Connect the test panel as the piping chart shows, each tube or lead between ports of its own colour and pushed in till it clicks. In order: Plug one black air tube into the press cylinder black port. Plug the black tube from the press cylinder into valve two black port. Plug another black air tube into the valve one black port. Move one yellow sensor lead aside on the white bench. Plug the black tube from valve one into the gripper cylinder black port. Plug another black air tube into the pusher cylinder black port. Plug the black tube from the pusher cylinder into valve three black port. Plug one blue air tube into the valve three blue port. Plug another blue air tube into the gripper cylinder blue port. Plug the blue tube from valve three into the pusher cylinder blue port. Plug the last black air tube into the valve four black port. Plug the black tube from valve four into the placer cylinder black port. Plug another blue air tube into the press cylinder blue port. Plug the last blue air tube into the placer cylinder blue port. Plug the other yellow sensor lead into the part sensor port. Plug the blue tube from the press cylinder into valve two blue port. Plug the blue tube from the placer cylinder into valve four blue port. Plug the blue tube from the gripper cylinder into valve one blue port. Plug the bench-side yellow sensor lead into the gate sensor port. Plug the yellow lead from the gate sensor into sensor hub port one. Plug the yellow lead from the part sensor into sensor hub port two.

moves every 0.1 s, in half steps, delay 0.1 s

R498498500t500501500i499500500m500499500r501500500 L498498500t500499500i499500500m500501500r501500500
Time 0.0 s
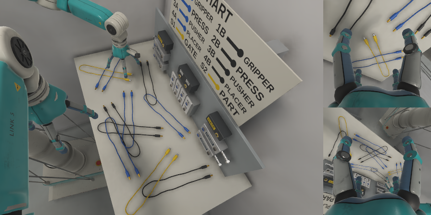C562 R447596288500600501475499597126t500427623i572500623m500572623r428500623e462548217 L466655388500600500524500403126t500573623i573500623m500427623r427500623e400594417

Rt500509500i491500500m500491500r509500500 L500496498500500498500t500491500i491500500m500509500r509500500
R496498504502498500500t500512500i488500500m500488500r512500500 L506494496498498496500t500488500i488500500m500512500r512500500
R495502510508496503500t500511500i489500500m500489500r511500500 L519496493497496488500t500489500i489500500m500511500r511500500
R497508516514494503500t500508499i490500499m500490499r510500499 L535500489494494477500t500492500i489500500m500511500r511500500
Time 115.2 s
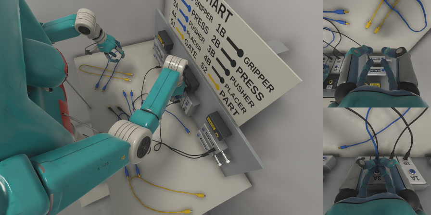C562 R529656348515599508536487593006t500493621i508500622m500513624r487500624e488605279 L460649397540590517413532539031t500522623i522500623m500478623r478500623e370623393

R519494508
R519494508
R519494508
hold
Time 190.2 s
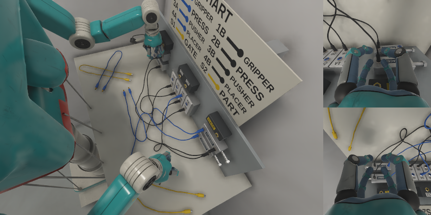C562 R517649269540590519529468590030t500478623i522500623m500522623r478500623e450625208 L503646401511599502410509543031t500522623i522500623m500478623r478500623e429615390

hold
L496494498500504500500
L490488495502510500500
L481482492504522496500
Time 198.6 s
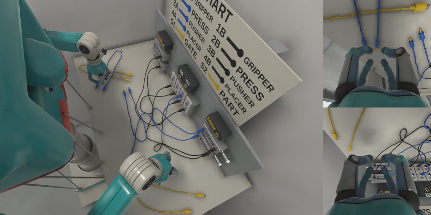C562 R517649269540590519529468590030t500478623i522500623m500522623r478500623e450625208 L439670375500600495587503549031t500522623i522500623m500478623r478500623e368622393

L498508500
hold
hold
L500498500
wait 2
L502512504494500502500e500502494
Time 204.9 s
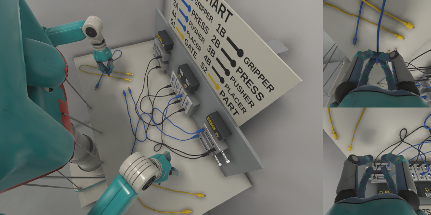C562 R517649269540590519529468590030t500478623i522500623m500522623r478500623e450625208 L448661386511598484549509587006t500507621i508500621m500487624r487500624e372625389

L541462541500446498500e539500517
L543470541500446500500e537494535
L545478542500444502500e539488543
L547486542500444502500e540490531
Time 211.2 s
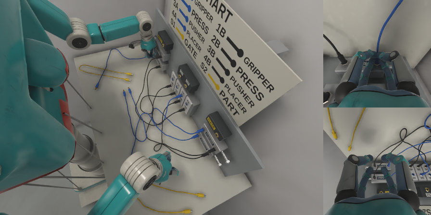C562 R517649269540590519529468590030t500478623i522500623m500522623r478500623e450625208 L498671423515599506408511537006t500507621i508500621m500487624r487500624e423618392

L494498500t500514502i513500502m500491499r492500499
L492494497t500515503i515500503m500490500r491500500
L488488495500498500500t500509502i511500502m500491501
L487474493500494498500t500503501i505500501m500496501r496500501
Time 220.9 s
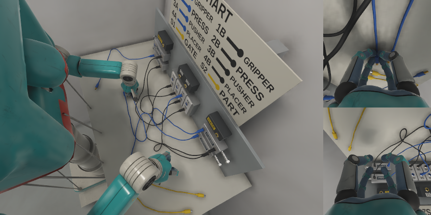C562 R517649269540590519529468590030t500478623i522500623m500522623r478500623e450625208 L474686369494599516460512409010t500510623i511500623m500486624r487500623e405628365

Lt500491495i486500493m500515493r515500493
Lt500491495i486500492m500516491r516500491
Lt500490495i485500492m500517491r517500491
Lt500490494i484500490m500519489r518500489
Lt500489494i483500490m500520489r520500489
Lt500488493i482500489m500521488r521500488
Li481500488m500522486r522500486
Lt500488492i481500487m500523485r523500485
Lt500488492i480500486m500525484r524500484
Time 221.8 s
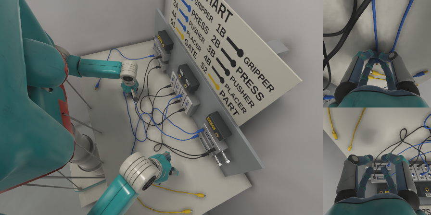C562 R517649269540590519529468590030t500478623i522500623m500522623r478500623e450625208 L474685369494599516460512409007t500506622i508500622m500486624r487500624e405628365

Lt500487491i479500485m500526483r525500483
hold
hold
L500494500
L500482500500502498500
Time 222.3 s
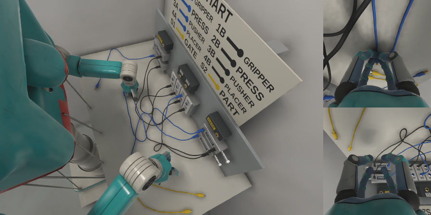C562 R517649269540590519529468590030t500478623i522500623m500522623r478500623e450625208 L474685369494599516460512409007t500506621i508500622m500486624r487500624e405628365

L500454504498510496500
L499428510496518494500
L501412518497526492500
L500406524497530490500e489500541
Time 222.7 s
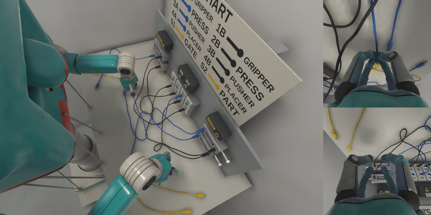C562 R517649269540590519529468590030t500478623i522500623m500522623r478500623e450625208 L474677370498599515454513412006t500506621i507500622m500487624r487500624e403629366

L502406530499534488500
L503410536499538488500
L505418542499540488500
L508424547501542488500
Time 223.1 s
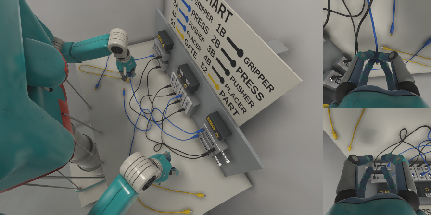C562 R517649269540590519529468590030t500478623i522500623m500522623r478500623e450625208 L475655377512599512432517429006t500506621i507500622m500487624r487500624e402628376

L510434553503544488500
L509444559505546490500
L511454563507548492500
L513464565508550495500
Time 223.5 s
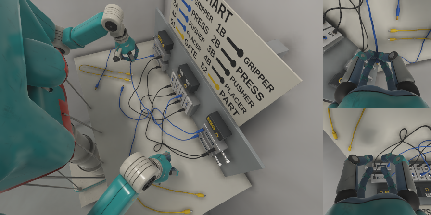C562 R517649269540590519529468590030t500478623i522500623m500522623r478500623e450625208 L478642389524597509414525456006t500506621i507500622m500487624r487500624e402626389

L513478565510550499500
L515490565510550503500
L513500559510546505500
L512506547508538507500
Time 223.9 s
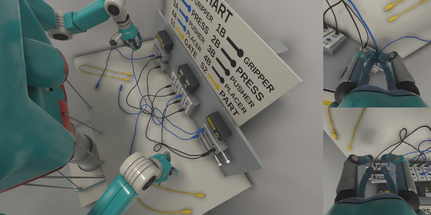C562 R517649269540590519529468590030t500478623i522500623m500522623r478500623e450625208 L481638403527596506404527492006t500506621i507500622m500487624r487500624e402619404

L508506529506524504500
L503504514502512502500
hold
L498498502
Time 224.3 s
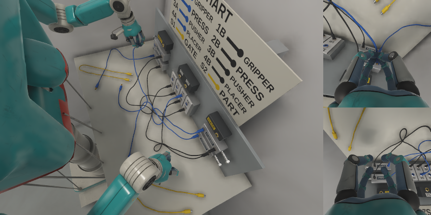C562 R517649269540590519529468590030t500478623i522500623m500522623r478500623e450625208 L483640408525597505403524508006t500506621i507500622m500487624r487500624e402615410

L500496500502500500500
hold
hold
L498498500
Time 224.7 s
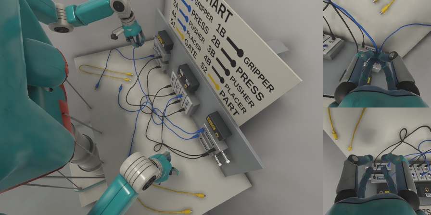C562 R517649269540590519529468590030t500478623i522500623m500522623r478500623e450625208 L483640409525597506403524509006t500506621i507500622m500487624r487500624e403615411

Le504512480
Le509522461
Le512526451
Le514524449
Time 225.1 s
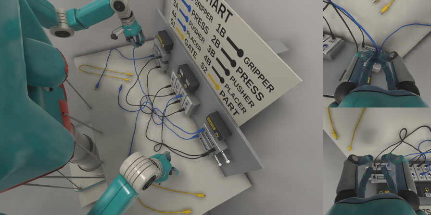C562 R517649269540590519529468590030t500478623i522500623m500522623r478500623e450625208 L483640409525597506403524508006t500506621i507500622m500487624r487500624e403617407

Le511516463
hold
hold
L502500506
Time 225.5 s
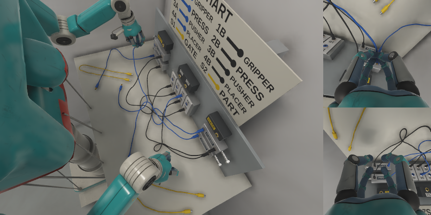C562 R517649269540590519529468590030t500478623i522500623m500522623r478500623e450625208 L483640409525597506403524508006t500506621i508500622m500487624r487500624e405621399

L503504512500502502500
L510510525499510508500
L515516535501520512500
L515522533503530514500
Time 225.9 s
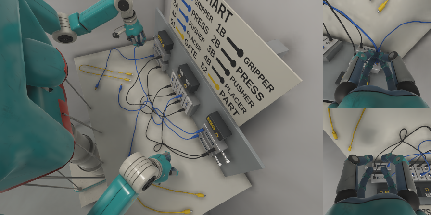C562 R517649269540590519529468590030t500478623i522500623m500522623r478500623e450625208 L484641411522597505403522511006t500506621i508500622m500487624r487500624e407620401

L514528527505534512500
L513530519505528508500
L509530513506518506500
L506518506504510502500
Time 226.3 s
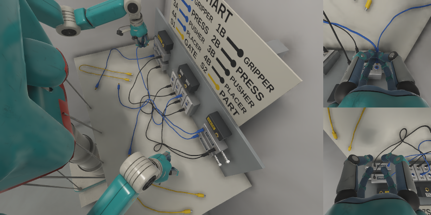C562 R517649269540590519529468590030t500478623i522500623m500522623r478500623e450625208 L487648417514599504406512533006t500506621i508500622m500487624r487500624e410615407

L502506502
hold
hold
hold
hold
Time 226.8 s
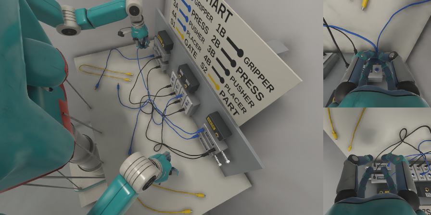C562 R517649269540590519529468590030t500478623i522500623m500522623r478500623e450625208 L488651418513599505408511537006t500506621i508500622m500487624r487500624e411615407

hold
L510498503500500496500
L519498508503500492500
L525500510503502492500
L525502510502502494500
L521500510502500496500
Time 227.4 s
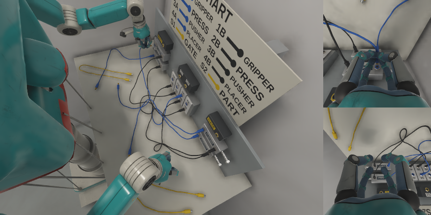C562 R517649269540590519529468590030t500478623i522500623m500522623r478500623e450625208 L491651420517598506408514538006t500506621i508500622m500487624r487500624e412614407

L515500507502500496500
L510500505
L508498505
L506498502
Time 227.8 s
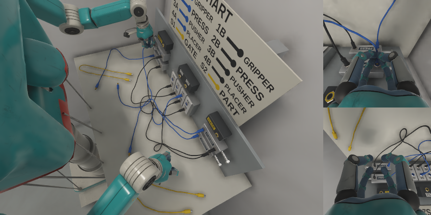C562 R517649269540590519529468590030t500478623i522500623m500522623r478500623e450625208 L495652421520598507409516538006t500506621i508500622m500487624r487500624e414614407

hold
hold
hold
L508498503
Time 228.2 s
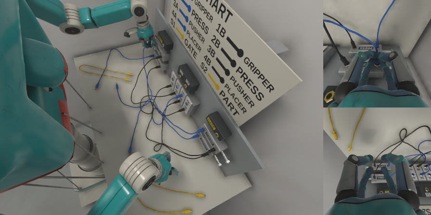C562 R517649269540590519529468590030t500478623i522500623m500522623r478500623e450625208 L496652422520598507409516538006t500506621i508500622m500487624r487500624e415613408

L512496505
L515496507
L517496507
L521496510
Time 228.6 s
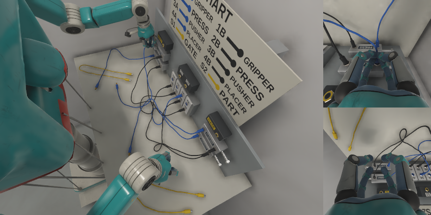C562 R517649269540590519529468590030t500478623i522500623m500522623r478500623e450625208 L497652422519598507409515538006t500506621i508500622m500487624r487500624e416613408

L523496510
hold
hold
hold
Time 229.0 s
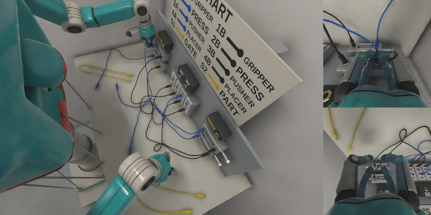C562 R516649269540590519529468590030t500478623i522500623m500522623r478500623e450625208 L498652423519598507409515538006t500506621i508500622m500487624r487500624e418612408

L510494505
L504494502
hold
L504494500
hold
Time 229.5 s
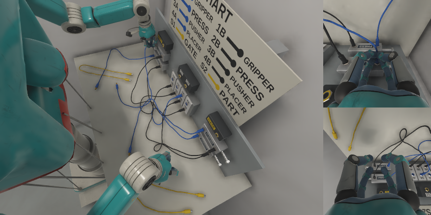C562 R517649269540590519529468590030t500478623i522500623m500522623r478500623e450625208 L498652422519598507409515538006t500506621i508500622m500487624r487500624e417612408

hold
L506494502
L508492503
L510492505
L514490505
L515490507
hold
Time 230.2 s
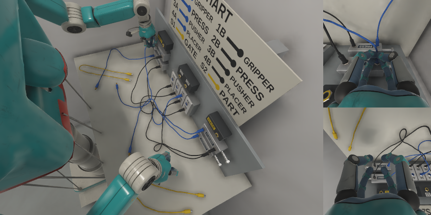C562 R517649269540590519529468590030t500478623i522500623m500522623r478500623e450625208 L498652423519598507409515538006t500506621i508500622m500487624r487500624e418612408

L517490507
hold
hold
L510490505
L504490502
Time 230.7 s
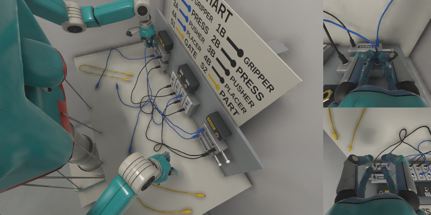C562 R517649269540590519529468590030t500478623i522500623m500522623r478500623e450625208 L498651423518598507409514538006t500506621i508500622m500487624r487500624e418612408

L502490500
hold
hold
L506490502
L508488503
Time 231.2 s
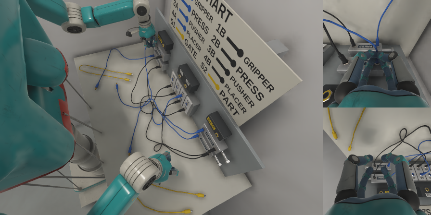C562 R517649269540590519529468590030t500478623i522500623m500522623r478500623e450625208 L498651422519598507409515538006t500506621i508500622m500487624r487500624e417612408

L510488505
L514488505
L515488507
hold
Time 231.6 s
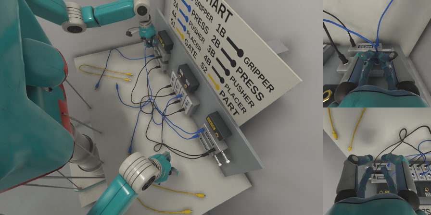C562 R517649269540590519529468590030t500478623i522500623m500522623r478500623e450625208 L498651423518598506409514538006t500506621i508500622m500487624r487500624e418612408

L517488507
hold
hold
L502492502
L490496495
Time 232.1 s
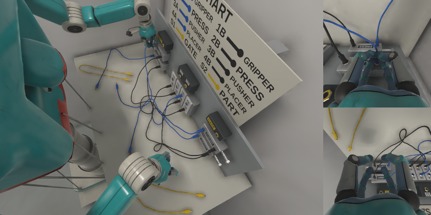C562 R517649269540590519529468590030t500478623i522500623m500522623r478500623e450625208 L498651423518598506409514538006t500506621i508500622m500487624r487500624e418612408

L488496495
L488496495
hold
hold
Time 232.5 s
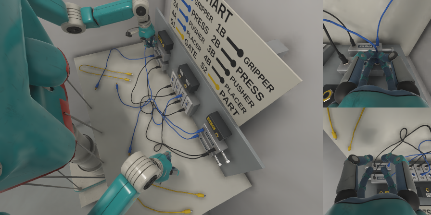C562 R517649270540590519530468590030t500478623i522500623m500522623r478500623e450625208 L498652422520598507409516538006t500506621i508500622m500487624r487500624e416613408

L494496498r526500483
L498496500t500494495i487500490m500518488r518500488
Lt500507500i502500498m500503496r503500496
L496496498t500516502i514500501m500492499r492500499
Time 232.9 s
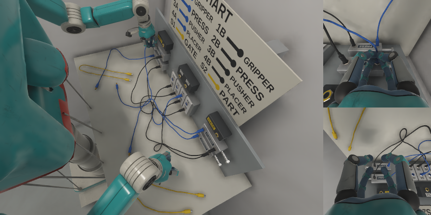C562 R517649269540590519529468590030t500478623i522500623m500522623r478500623e450625208 L497652422520598507409516538006t500506621i508500622m500487624r487500624e416613408

L492494497t500517503i516500502m500490500r490500500
L488488495t500513502i514500502m500489501r490500501
L483474491494500498500t500505501i507500501m500494501
L477462486489502491500t500501500i502500500m500498500r498500500
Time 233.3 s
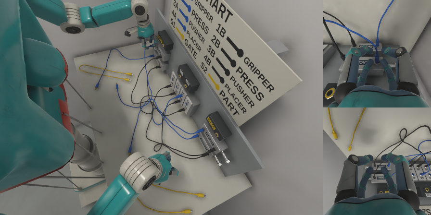C562 R517649269540590519529468590030t500478623i522500623m500522623r478500623e450625208 L496650422520598507409516538032t500523623i522500623m500478623r478500623e415613408

L464452475481510482500t500499500e454518496
L453452462478518476500e439524489
L446470450486526479500e431526487
L442494443495532486500e431522487
